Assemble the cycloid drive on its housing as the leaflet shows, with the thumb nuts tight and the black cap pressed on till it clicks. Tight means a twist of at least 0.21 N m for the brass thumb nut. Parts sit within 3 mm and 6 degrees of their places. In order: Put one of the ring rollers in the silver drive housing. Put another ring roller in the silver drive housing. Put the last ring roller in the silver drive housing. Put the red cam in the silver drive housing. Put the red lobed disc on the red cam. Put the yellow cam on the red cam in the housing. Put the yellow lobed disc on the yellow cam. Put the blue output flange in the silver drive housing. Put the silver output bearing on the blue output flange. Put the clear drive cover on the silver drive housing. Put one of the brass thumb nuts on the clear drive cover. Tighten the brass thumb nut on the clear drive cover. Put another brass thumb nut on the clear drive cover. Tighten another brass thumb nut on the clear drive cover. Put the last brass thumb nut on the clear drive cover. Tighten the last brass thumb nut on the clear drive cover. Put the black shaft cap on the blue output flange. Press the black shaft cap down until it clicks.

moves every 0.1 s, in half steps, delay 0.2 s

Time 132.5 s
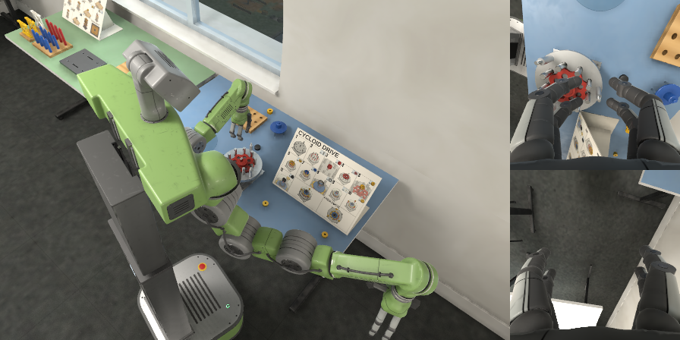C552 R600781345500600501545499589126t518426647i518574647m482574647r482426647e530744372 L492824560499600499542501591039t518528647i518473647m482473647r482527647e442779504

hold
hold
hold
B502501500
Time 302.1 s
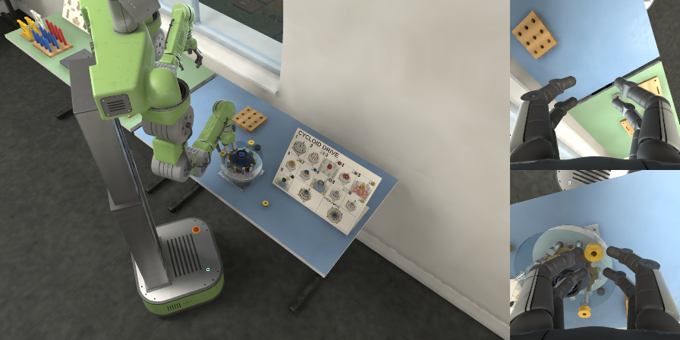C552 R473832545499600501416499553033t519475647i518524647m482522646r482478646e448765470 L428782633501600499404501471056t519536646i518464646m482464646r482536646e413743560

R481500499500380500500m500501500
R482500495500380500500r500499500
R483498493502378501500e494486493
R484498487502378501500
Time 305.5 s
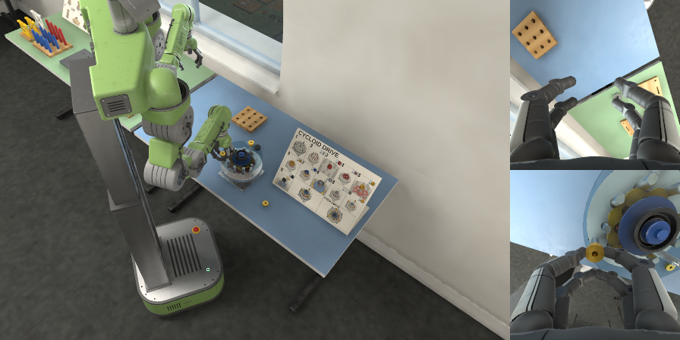C552 R469832533501600499585499448020t518482646i518518646m482506642r482495642e446759463 L428782633501600499404501471056t519536646i518464646m482464646r482536646e413743560

R492498516500618500500t500519492i500472487r500514493
R496498516501618498500t500517492i500472487m500486493
R501498515501618498500t500516493i500473488m500488494r500512494
R505498515502618501500t500515494i500475490m500489495r500511495
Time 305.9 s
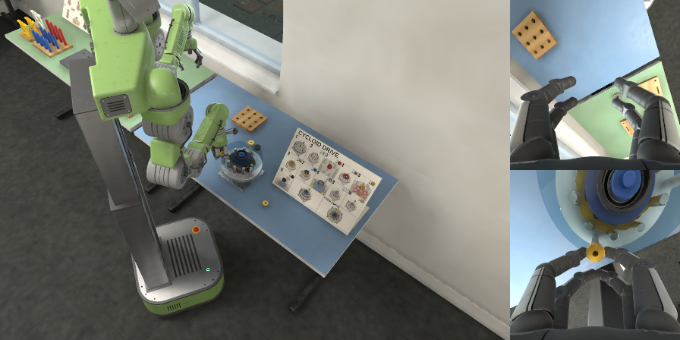C552 R465832537500600498516498401020t518483646i518519646m482506642r482495642e446761466 L428782633501600499404501471056t519536646i518464646m482464646r482536646e413743560

R507498516502618501500m500490495r500510495
R509498514500616500500i500476490
R513498511501616498500t500514495i500477491m500491496r500509496
R516498508501618498500
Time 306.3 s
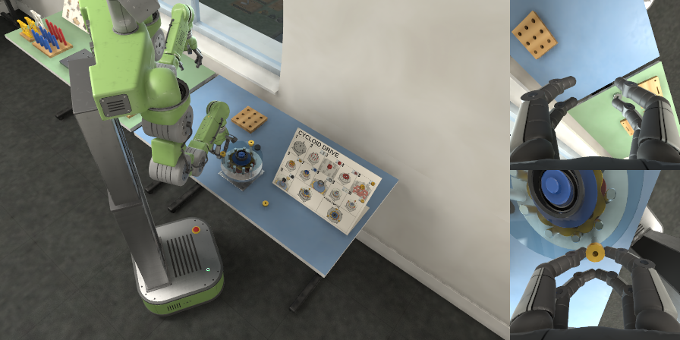C552 R466832542499600499435499424020t518483646i518519647m482506642r482495642e447763469 L428782633501600500404501471056t519536646i518464646m482464646r482536646e413743560

R518498505500620500500t500513495i500478491m500492496r500508496
R517498500500618500500m500493497
R516498498500616500500t500512495i499479492r500507497
R517498494501616498500i499480492m500494497r500506497
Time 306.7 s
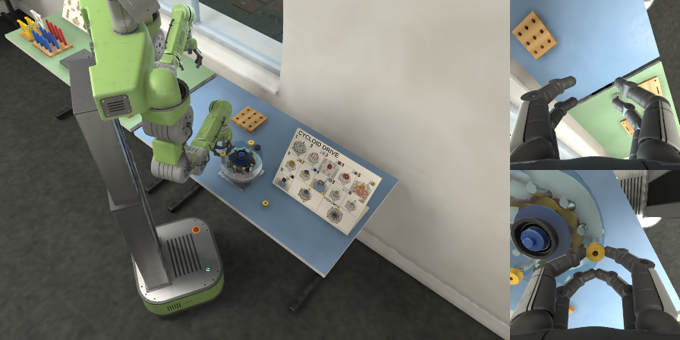C552 R470832545499600500400499500020t518483646i518519647m482506643r482495643e448764470 L428782633501600500404501471056t519536646i518464646m482464646r482536646e413743560

R514498491501618498500
R513496488501618498500e502500494
R508496484500618500500i499481493
R505498481502618501500
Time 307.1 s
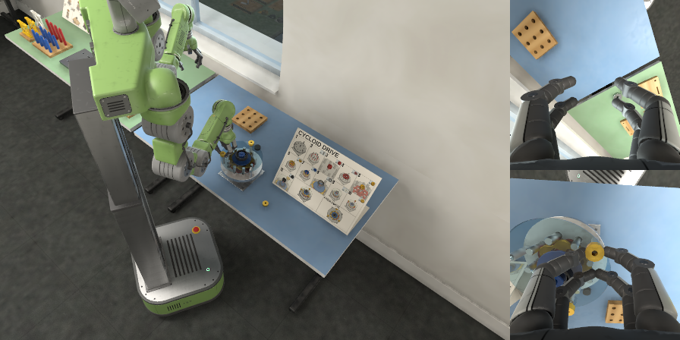C552 R474832544500600501435499576021t518481647i518518646m482506643r482494643e449765469 L428782633501600500404501471056t519536646i518464646m482464646r482536646e413743560

R502498479502618501500t500515494i499481492m500493496r500508496
R497498480500618500500
R495498481500620500500
R491498484500610500500i499480492m500492497
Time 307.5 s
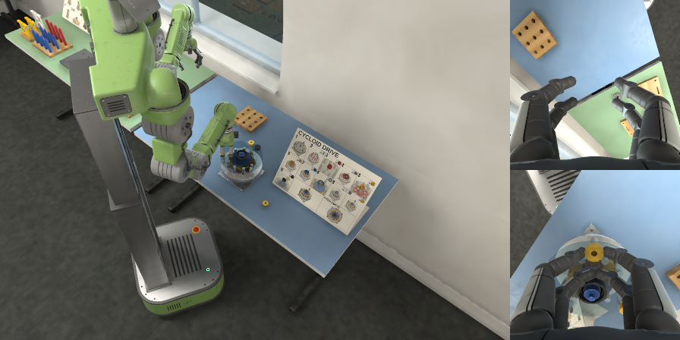C552 R477832540500600501515499599020t518481647i518518646m482506642r482495643e448767466 L428782633501600499404501471056t519536646i518464646m482464646r482536646e413743560

R494498489500570500500t501516494i499480492r500508496
Ri499479491m500491496
R499498497500504500500i499480491
Rt500515494i499480492m500492496
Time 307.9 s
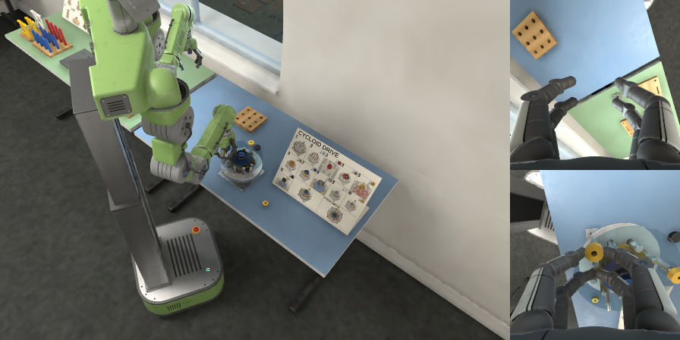C552 R476832536501600501571499570020t518481647i518518646m482506643r482495642e447769464 L428782633501600499404501471056t519536646i518464646m482464646r482536646e413743560

R498498499500498500500t500511496i499485494m500494497r500506497
R500498500500486500500t500504499i500495498m500498499r500502499
R502498501500468500500t500499500i500501500m500501500r500499500
R504498506500436500500t500499500i500501500m500501500r500499500
